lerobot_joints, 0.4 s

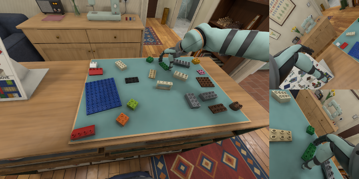R joints 116 76 -98 91 -102 52 -168, 671 -258 24, 0 0 -100, 95 31 0, 74, tips 13 -4 104, 18 83 105, 3 83 105. L joints 132 84 -55 95 145 -136 94, 503 277 332, 0 0 -100, -100 0 0, 81, tips 13 10 103, 18 -89 104, 3 -90 105. Torso joints 104. Base. Head -9 32. Camera 253 -13 343, 62 -13 -77, -14 -99 5
{"right_j1.pos": 116.4, "right_j2.pos": 76.1, "right_j3.pos": -98.4, "right_j4.pos": 90.9, "right_j5.pos": -101.8, "right_j6.pos": 51.5, "right_j7.pos": -168.1, "right_grip.pos": 92, "right_thumb_x.pos": 12.7, "right_thumb_y.pos": -4.0, "right_thumb_z.pos": 104.3, "right_index_x.pos": 17.8, "right_index_y.pos": 82.8, "right_index_z.pos": 105.0, "right_middle_x.pos": 3.5, "right_middle_y.pos": 82.5, "right_middle_z.pos": 105.2, "left_j1.pos": 132.0, "left_j2.pos": 84.1, "left_j3.pos": -55.2, "left_j4.pos": 95.3, "left_j5.pos": 145.5, "left_j6.pos": -135.8, "left_j7.pos": 94.1, "left_grip.pos": 100, "left_thumb_x.pos": 12.7, "left_thumb_y.pos": 10.3, "left_thumb_z.pos": 103.3, "left_index_x.pos": 17.8, "left_index_y.pos": -89.0, "left_index_z.pos": 104.3, "left_middle_x.pos": 3.5, "left_middle_y.pos": -89.5, "left_middle_z.pos": 105.3, "t1.pos": 104.1, "forward.pos": 0.0, "left.pos": 0.0, "turn_left.pos": 0.0, "pan.pos": -8.5, "tilt.pos": 31.6}

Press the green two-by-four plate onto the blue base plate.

{"right_j1.pos": 116.1, "right_j2.pos": 76.0, "right_j3.pos": -98.4, "right_j4.pos": 90.9, "right_j5.pos": -102.0, "right_j6.pos": 51.1, "right_j7.pos": -167.7, "right_grip.pos": 92, "right_thumb_x.pos": 12.8, "right_thumb_y.pos": -4.1, "right_thumb_z.pos": 104.3, "right_index_x.pos": 17.7, "right_index_y.pos": 82.8, "right_index_z.pos": 105.0, "right_middle_x.pos": 3.4, "right_middle_y.pos": 82.7, "right_middle_z.pos": 105.2, "left_j1.pos": 132.0, "left_j2.pos": 84.1, "left_j3.pos": -55.2, "left_j4.pos": 95.3, "left_j5.pos": 145.5, "left_j6.pos": -135.8, "left_j7.pos": 94.1, "left_grip.pos": 100, "left_thumb_x.pos": 12.7, "left_thumb_y.pos": 10.3, "left_thumb_z.pos": 103.3, "left_index_x.pos": 17.8, "left_index_y.pos": -89.0, "left_index_z.pos": 104.3, "left_middle_x.pos": 3.5, "left_middle_y.pos": -89.5, "left_middle_z.pos": 105.3, "t1.pos": 104.1, "forward.pos": 0.0, "left.pos": -0.1, "turn_left.pos": 0.0, "pan.pos": -8.5, "tilt.pos": 31.6}
